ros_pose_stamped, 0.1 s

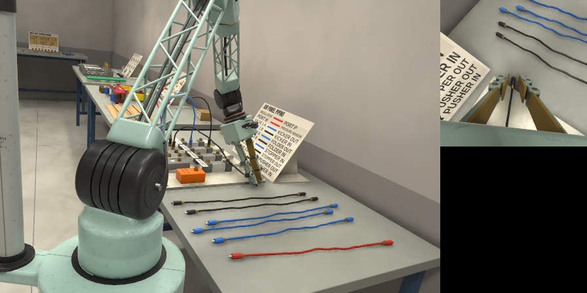R 680 -346 37, -15 -45 -88, -79 59 -16, 30. Base. Camera -617 -176 534, 96 -1 -29, 3 -99 13
pose: {position: {x: 0.6803, y: -0.3460, z: 0.0370}, orientation: {x: 0.418, y: -0.875, z: 0.175, w: 0.170}}
gripper: {position: 0.0297}
base: {forward: 0.0000, left: 0.0000, turn_left: 0.000}

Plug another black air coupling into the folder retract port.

gripper: {position: 0.0000}
base: {forward: 0.0001, left: 0.0000, turn_left: 0.000}
